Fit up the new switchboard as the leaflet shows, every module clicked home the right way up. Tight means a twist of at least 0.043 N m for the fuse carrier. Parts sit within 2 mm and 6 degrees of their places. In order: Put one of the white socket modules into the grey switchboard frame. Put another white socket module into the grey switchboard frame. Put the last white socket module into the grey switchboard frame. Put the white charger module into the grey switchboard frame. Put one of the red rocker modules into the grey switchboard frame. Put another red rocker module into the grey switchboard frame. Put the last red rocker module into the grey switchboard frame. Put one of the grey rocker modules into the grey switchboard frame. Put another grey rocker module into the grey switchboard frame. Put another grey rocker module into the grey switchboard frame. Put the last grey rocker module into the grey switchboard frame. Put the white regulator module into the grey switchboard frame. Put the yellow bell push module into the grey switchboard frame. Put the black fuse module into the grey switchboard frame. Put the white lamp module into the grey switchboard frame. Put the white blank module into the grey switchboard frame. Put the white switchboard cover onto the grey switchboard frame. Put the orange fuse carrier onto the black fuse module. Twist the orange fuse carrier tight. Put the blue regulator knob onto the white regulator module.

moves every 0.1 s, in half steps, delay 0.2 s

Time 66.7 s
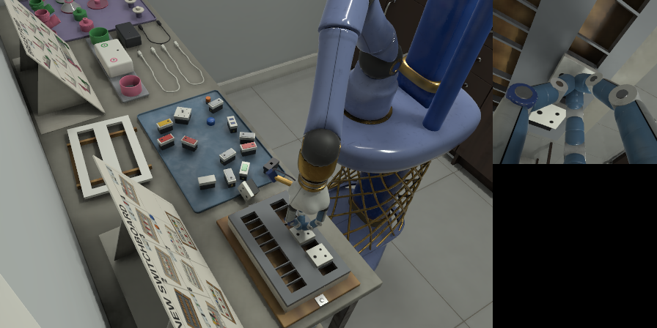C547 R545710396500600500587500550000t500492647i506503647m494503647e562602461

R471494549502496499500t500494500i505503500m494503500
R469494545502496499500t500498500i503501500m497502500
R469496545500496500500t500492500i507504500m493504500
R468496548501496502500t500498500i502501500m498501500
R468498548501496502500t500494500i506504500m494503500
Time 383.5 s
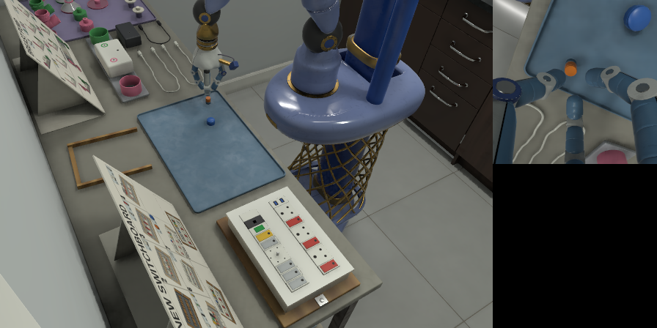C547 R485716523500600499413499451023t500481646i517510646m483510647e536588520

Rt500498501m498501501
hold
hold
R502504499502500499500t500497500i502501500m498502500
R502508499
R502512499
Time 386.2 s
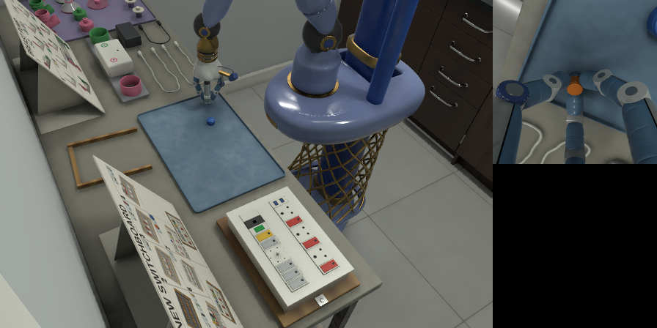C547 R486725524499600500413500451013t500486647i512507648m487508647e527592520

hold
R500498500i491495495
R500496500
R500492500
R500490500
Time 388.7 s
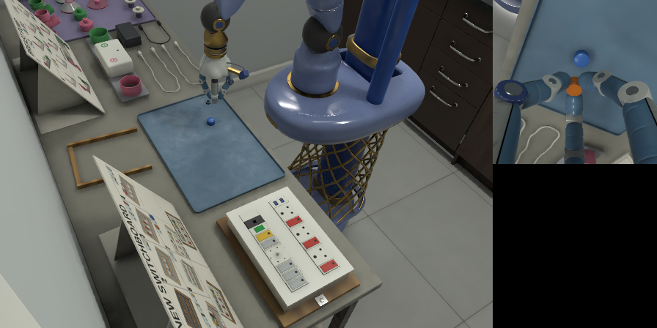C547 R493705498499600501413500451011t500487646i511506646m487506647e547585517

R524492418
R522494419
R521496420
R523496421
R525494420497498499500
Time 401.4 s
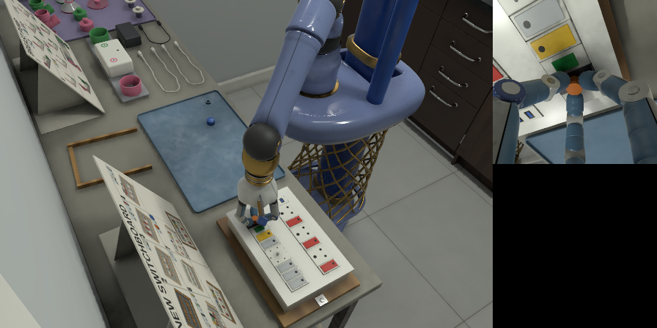C547 R518713400500600500411500546012t500486646i512506647m488507646e549611465

R500498500498504501500
R500498500500526500500
R500498500500552500500
R500500500500564500500
R503498501500568500500t500505499i493497497m507495497
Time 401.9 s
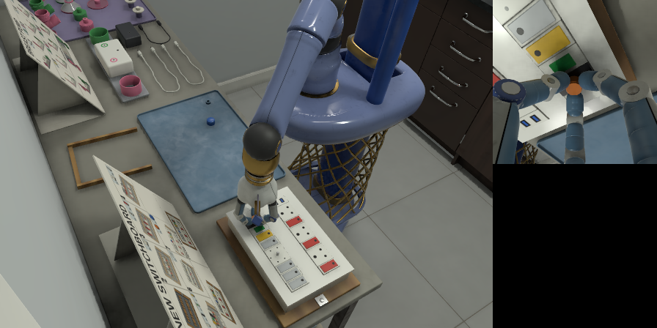C547 R518713400500600500418500558012t500486646i512506647m488507646e550611464

R501498502500568500500t500505498i492497496m507495496
R500500500500566500500i491496495m508495496
R500500500500566500500t500505497
R500498500500566500500
R501498502500568500500
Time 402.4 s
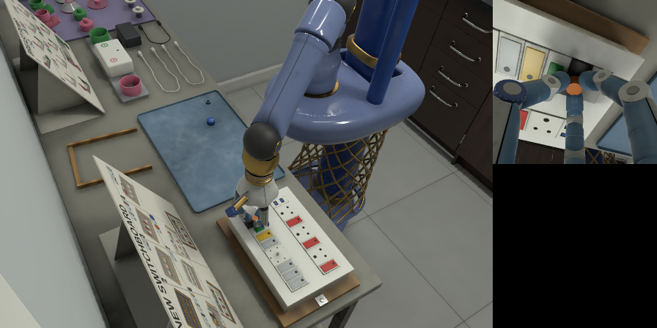C547 R518713401500600500470500595011t500486646i512506646m488507646e554612463

R500498500500568500500
R502498499502566499500
R502498499500564500500
R500498500500542500500
hold
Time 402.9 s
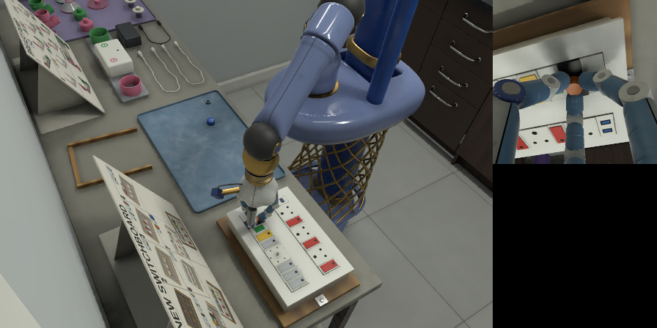C547 R519713401501600500534500594011t500486646i512506646m488507646e559613461

Rt500503499i494498497m505497498
hold
R500500500500500500500i495498498m504497498
Rt500501499i498499499m502499499
Rt500500499i500500499m500500499
Rt500499500i501500500m499501500
Rt500498500i501501500m498501500
Rt500497500i502501500m498501500
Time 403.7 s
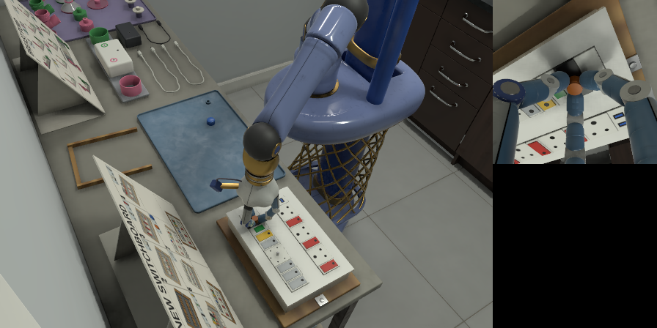C547 R519713401501600500550500586014t500485646i513507646m487508646e560614460

Rm498501500
Rt500499500
Rt500499500i502502500m498501500
Rt500499501
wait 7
R500498500500488500500
R500498500500464500500
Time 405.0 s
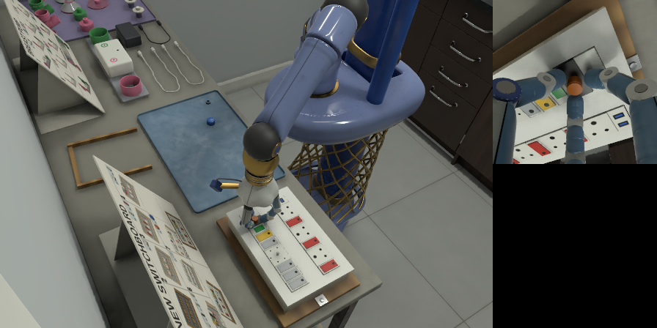C547 R519713401501600500550500586022t500481647i516510646m484510646e560614460

R500500500500446500500
R500500500500442500500
R500500500500442500500t500499500
R500500500500440500500
R500500500500440500500
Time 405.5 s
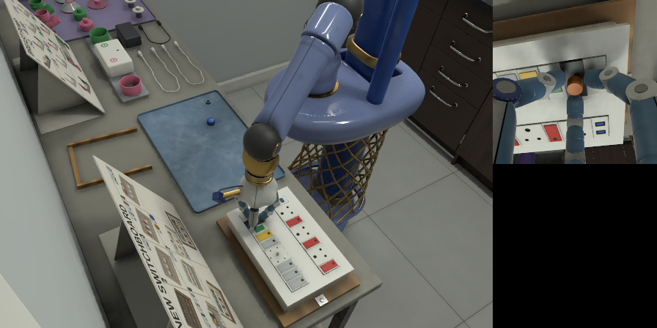C547 R519713401501600500511500599021t500481647i516510646m484510646e558613461

R500500500500440500500
R500500500500440500500
R501500502500440500500
R501500502499440498500
R500500500499442498500
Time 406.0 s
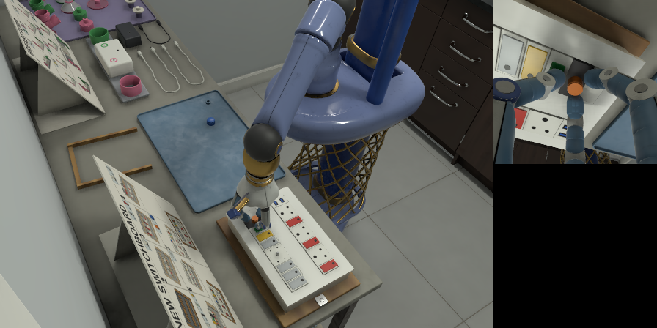C547 R518713400500600501454499589022t500481646i516510646m484510646e554612463

R500500500500442500500
R500498500500440500500
R500498500500440500500
R498500501500442500500
R500500500500440500500
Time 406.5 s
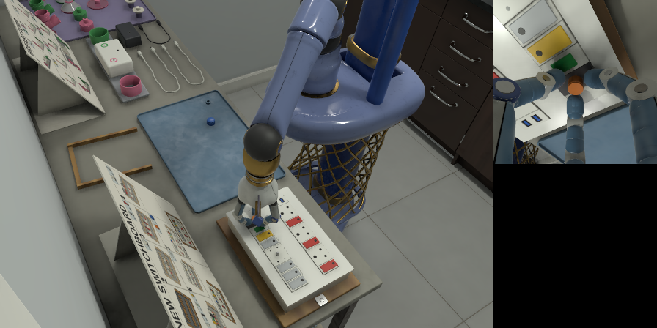C547 R518713400500600501413500549022t500481646i516510646m484510646e550611464

R500500500500440500500
R500500500500442500500
R500500500500440500500
R500500500500440500500
R498500501499442498500
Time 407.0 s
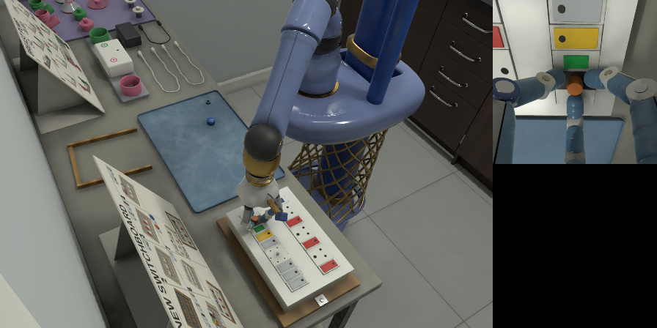C547 R518713400499600501400499494022t500481646i516510646m484510646e546611466

R501498502499442498500
R501500502500440500500
R500500500500440500500
R499500498500440500500
R500500500500442500500
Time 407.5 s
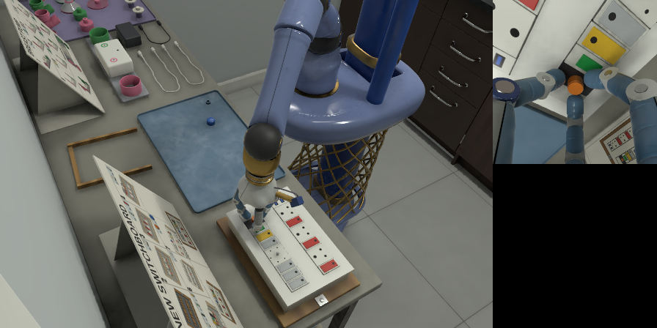C547 R519713400500600500420500440022t500481646i516510646m484510646e542610468

R500498500500452500500
R498498501500476500500
R500500500
hold
hold
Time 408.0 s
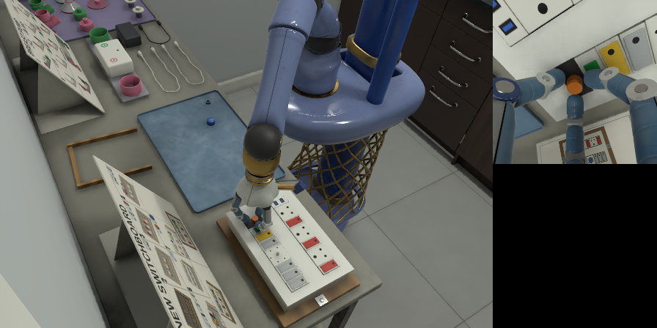C547 R519713400500600500450500413022t500481646i516510646m484510646e539611469

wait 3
Rt500505500i496498500m504498500
hold
Rt500505500i496497500m504497500
Rt500505500i496497500m504497500
Rt500501500i498499500m504497500
Rt500502499i498499499m502499499
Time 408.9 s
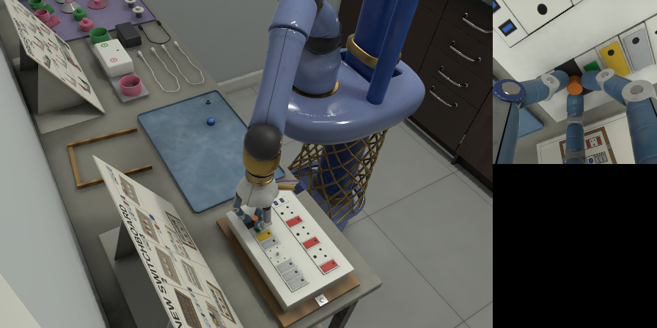C547 R519713400500600500450500414014t500485647i513508647m487508646e539611469

Rt500505497i494496496m506497496
Rt500507497i491495495m508495495
Rt500507497
Ri492495496
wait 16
R500498500500516500500
R500498500500546500500
R500500500500568500500
R500500500500576500500
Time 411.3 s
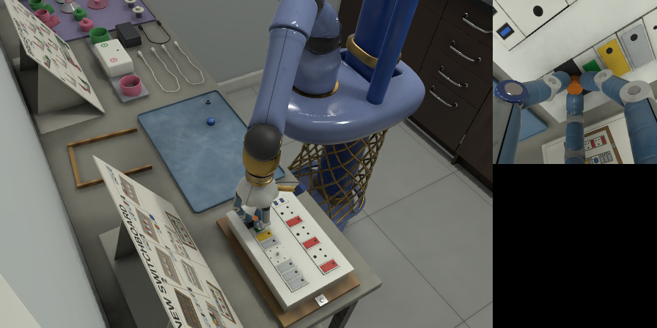C547 R519713400500600500441500419011t500486647i512507646m489507646e539611469

R500498500500578500500
R500498500500578500500
R500500500500576500500
R500500500500576500500
R500498500500576500500
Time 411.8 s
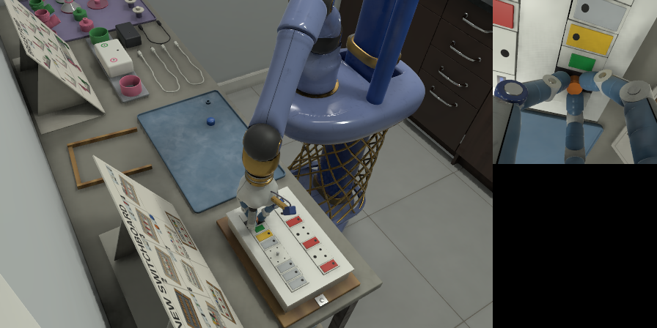C547 R519713400500600500402500480011t500486647i512507646m489507646e544611467

R500498500500578500500
R500500500500578500500
R500498500501576502500
R500498500501576502500
R500500500500576500500
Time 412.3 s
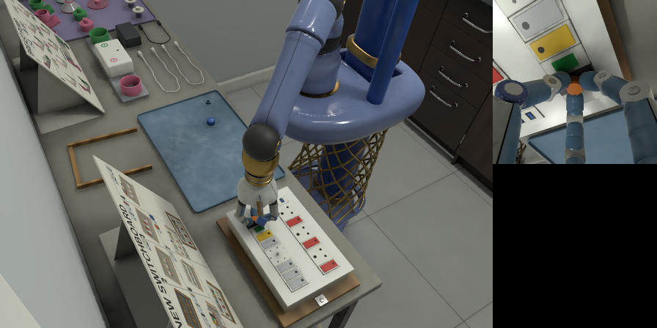C547 R518713400500600500414500552011t500486647i512507646m489507646e549611465

R500500500500578500500
R500498500500578500500
R500498500500576500500
R501500502500576500500
R501500502500576500500
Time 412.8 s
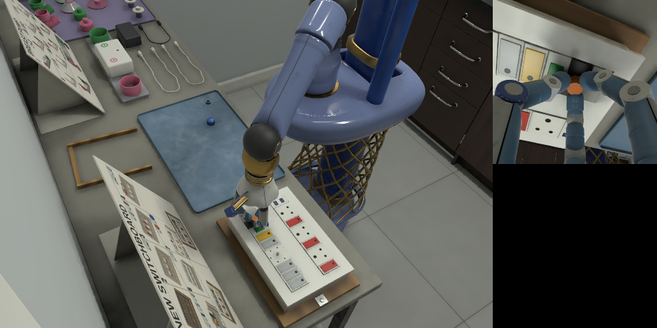C547 R518713401501600500473500596011t500487646i512507646m489507646e554612462

R500498500500576500500
R500498500500578500500
R500498500500562500500
R500498500502530499500
hold
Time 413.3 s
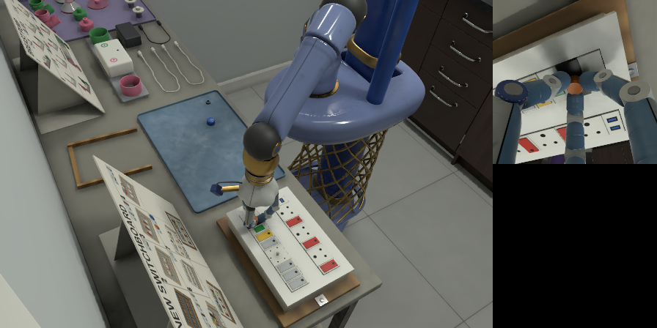C547 R519713401501600499544500590011t500486647i512507646m489507646e560613461

R500500500500500500500
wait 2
Rt500503499i495498498m503497498
Rt500501500i499500500m501500500
Rt500499500i501500500m499500500
Rt500498500i502501500m499501500
Rt500498499m498501499
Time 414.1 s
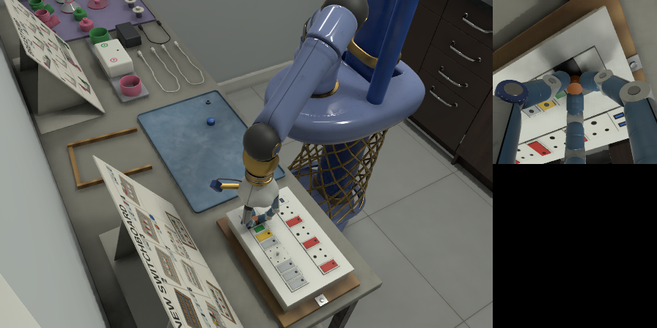C547 R519713401501600500551500586013t500485647i513508647m488507647e560614460

Rt500497500i502501500m497501500
Rt500497500i503502500m497502500
Ri502501500
Ri502501500m498501500
Rt500499500
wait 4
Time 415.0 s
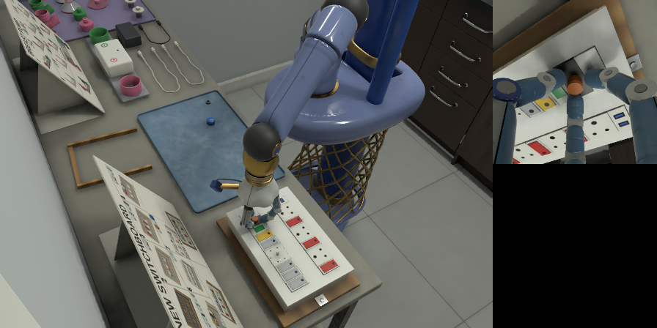C547 R519713401501600500550500586022t500481647i517510647m484510646e560614460

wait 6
R500500500500488500500
R500500500500464500500
R500500500500448500500
R498500501500442500500
R501500502500440500500
R504500500500440500500
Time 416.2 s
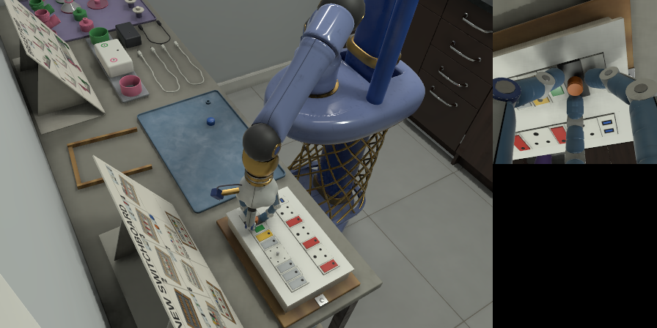C547 R518714401501600500523500597023t500480647i517510647m484510646e559613460

R504500500500520500500t500503499
hold
hold
R500500500t500502499
hold
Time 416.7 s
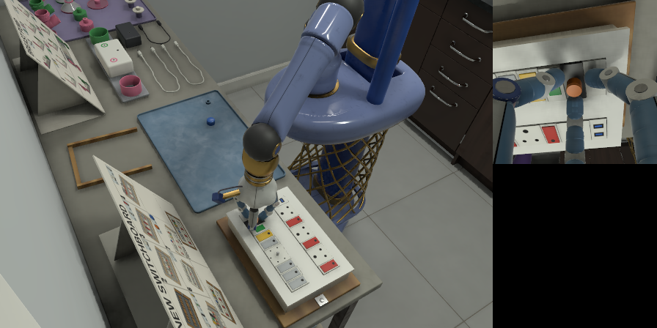C547 R518713401500600500515500599023t500480647i517510647m483510646e558613461

R500500500500502500500t500497499i504502500m496502500
R501500502500506500500t500490499i509505500m491505500
R501500502500508500500t500489500
R500500500500508500500t500493500
R500500500500506500500t500498501
